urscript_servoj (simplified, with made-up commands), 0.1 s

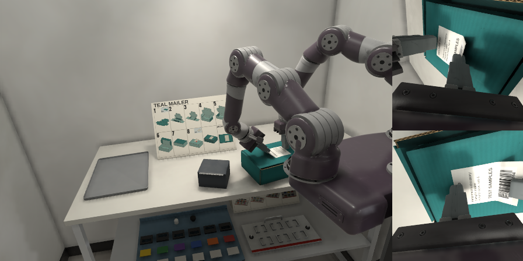R joints -22 41 18 93 0 29 24, 441 -32 104, -2 -1 -100, 2 100 -1, 0. L joints 5 56 3 106 -109 -49 109, 446 64 107, -1 -72 -69, 2 69 -72, 0. Torso joints 803. Base. Camera -389 625 659, 87 -26 -41, -32 -94 -9
right: servoj([-0.3922, 0.7094, 0.3143, 1.6272, -0.0061, 0.5080, 0.4153])
right: rq_move(255)
left: servoj([0.0926, 0.9830, 0.0527, 1.8477, -1.9101, -0.8619, 1.9020])
left: rq_move(255)
set_torso([0.803])
set_base([0.000, 0.000, 0.0000])

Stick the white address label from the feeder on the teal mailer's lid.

right: servoj([-0.3959, 0.7355, 0.3226, 1.6123, -0.0002, 0.4847, 0.4134])
right: rq_move(243)
left: servoj([0.0870, 0.9860, 0.0498, 1.8455, -1.9242, -0.8489, 1.9309])
set_base([0.000, 0.000, 0.0006])
